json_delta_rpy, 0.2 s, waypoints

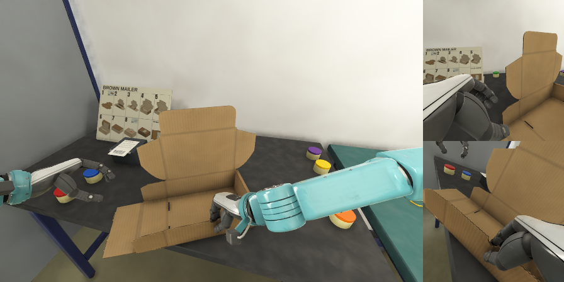R 461 -53 870, -4 26 -97, 94 32 5, 0, tips 16 41 124, 20 53 125, 5 51 125. L 536 237 974, 6 -68 -73, -98 10 -18, 46, tips 14 -16 124, 21 -78 126, 4 -77 125. Base. Head -6 31. Camera 190 -10 1306, 85 -9 -52, -11 -99 0

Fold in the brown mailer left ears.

{"right": {"position": {"x": -1.4, "y": 0.3, "z": -3.0}, "rotation": {"roll": 0.4, "pitch": -1.0, "yaw": -3.5}, "thumb": {"thumb_x": 0.2, "thumb_y": 29.0, "thumb_z": -15.0}, "index": {"index_x": 0.0, "index_y": -19.1, "index_z": -9.8}, "middle": {"middle_x": -0.1, "middle_y": -8.5, "middle_z": -5.2}}, "left": {"position": {"x": 29.4, "y": -5.1, "z": -27.2}, "rotation": {"roll": -4.3, "pitch": 2.0, "yaw": 0.4}, "thumb": {"thumb_x": 0.1, "thumb_y": 0.2, "thumb_z": 0.0}, "index": {"index_x": 0.0, "index_y": 0.9, "index_z": 0.0}, "middle": {"middle_x": 0.0, "middle_y": 0.0, "middle_z": 0.7}}, "base": {"forward": 0.3, "left": 0.3, "turn_left": 0.0}, "head": {"pan": 0.0, "tilt": -0.7}}
